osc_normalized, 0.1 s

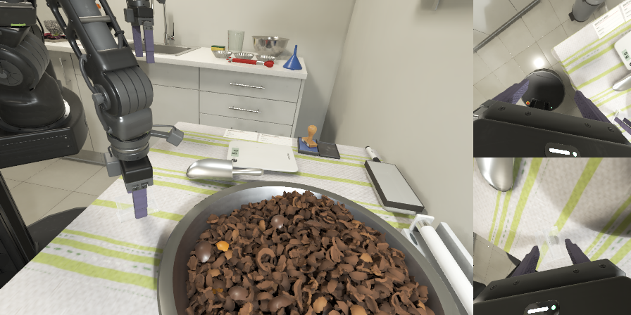R 211 -491 805, 1 22 -98, -6 -97 -22, 62. L 390 -38 1023, 0 0 -100, 0 -100 0, 110. Camera 125 -958 1177, 52 69 -50, 82 -56 7

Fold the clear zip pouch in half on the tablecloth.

[-0.002, 0.002, 0.044, -0.100, -0.001, -0.001, -0.13, 0.000, 0.000, 0.000, 0.000, 0.000, 0.000, -1.00]
